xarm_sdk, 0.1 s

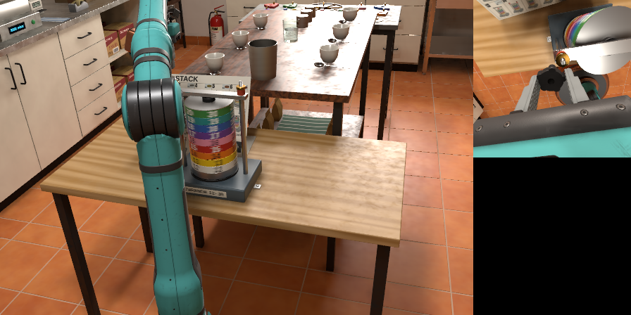R 459 453 409, 0 1 -100, 46 -89 0, 41. Base. Camera -422 -680 876, 62 61 -49, 67 -74 -6
arm.set_servo_cartesian([459.3, 453.4, 408.8, -179.8, -0.3, 27.5])
arm.set_gripper_position(319)
base.move(0.0, 0.0, 0.0)

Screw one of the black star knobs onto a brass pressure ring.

arm.set_servo_cartesian([459.5, 428.1, 404.4, -180.2, -0.1, 28.1])
arm.set_gripper_position(244)
